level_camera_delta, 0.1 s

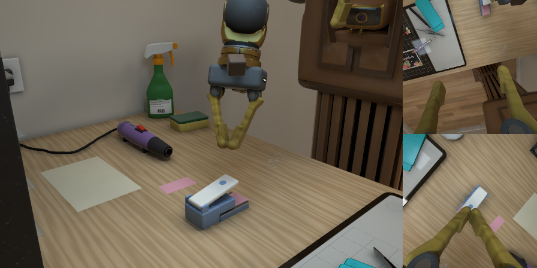R 44 224 553, -13 94 -30, -92 0 40, 0. L 261 39 580, 0 100 0, -64 0 77, 100. Camera 351, 0 36 93, 100 1 0

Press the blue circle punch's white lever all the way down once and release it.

R498514497 L500500500500500500500
